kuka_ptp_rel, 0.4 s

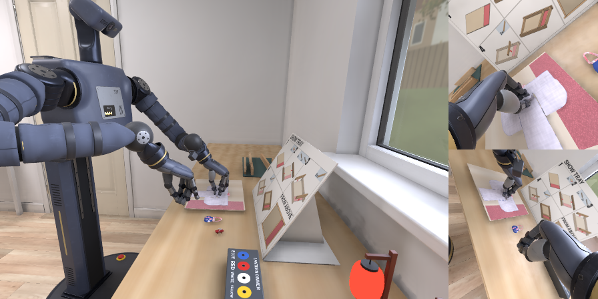R joints 56 63 -71 121 66 -51 8, 458 -176 112, 0 0 -100, 65 76 0, 0, tips 15 46 122, 21 52 126, 6 49 125, -12 51 122, -28 87 110. L joints 34 24 -58 107 7 -90 68, 512 84 27, 0 0 -100, -98 -18 0, 1, tips 15 -35 126, 22 -52 126, 4 -50 126, -13 -47 122, -27 -49 109. Torso joints 676. Base. Camera 727 -731 408, -23 94 -24, 97 24 2

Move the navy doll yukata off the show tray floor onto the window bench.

R: GRIP(0.5)
L: PTP_REL {A1 0.37, A2 0.41, A3 0.66, A4 1.54, A5 0.71, A6 -1.44, A7 -0.45}
L: GRIP(0.0)
L: SET_thumb({thumb_x 4.1, thumb_y -35.6, thumb_z -19.6})
L: SET_index({index_x -2.2, index_y 18.9, index_z -9.6})
L: SET_middle({middle_x 0.7, middle_y 7.6, middle_z -5.6})
